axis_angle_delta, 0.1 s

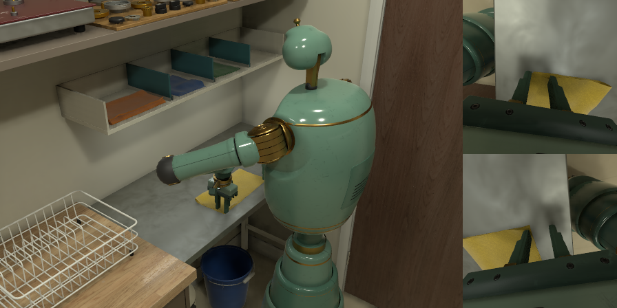R 301 -174 879, 7 0 -100, -100 0 -7, 33. L 323 116 881, 6 -3 -100, 100 0 6, 30. Base. Camera -619 1250 1919, 54 -69 -48, -79 -62 -1

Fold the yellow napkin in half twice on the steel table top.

right position: -1.1 0.0 0.0; rotation: 0.49 0.87 0.05 0.5
left position: -1.5 0.0 -0.1; rotation: 0.92 0.38 -0.06 1.2
